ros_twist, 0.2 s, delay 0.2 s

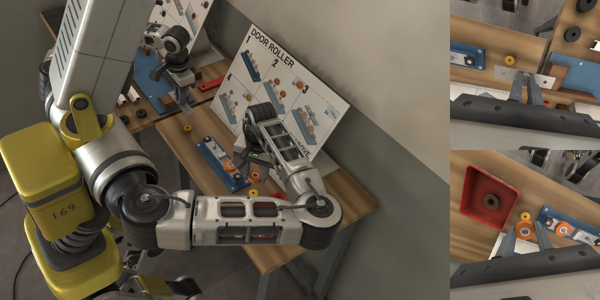R 386 -114 91, 0 0 -100, -56 83 0, 37. L 372 244 97, 0 0 -100, 4 100 0, 11. Base. Camera -83 -646 970, 38 55 -74, 83 -56 1

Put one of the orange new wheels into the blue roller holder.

right_twist: {linear: {x: -0.015, y: 0.117, z: -0.001}, angular: {x: 0.00, y: 0.00, z: 0.44}}
right_gripper: {position: 0.031}
left_twist: {linear: {x: 0.000, y: 0.000, z: 0.000}, angular: {x: 0.00, y: 0.00, z: 0.00}}
left_gripper: {position: 0.000}
cmd_vel: {linear: {x: 0.000, y: 0.000}, angular: {z: 0.00}}
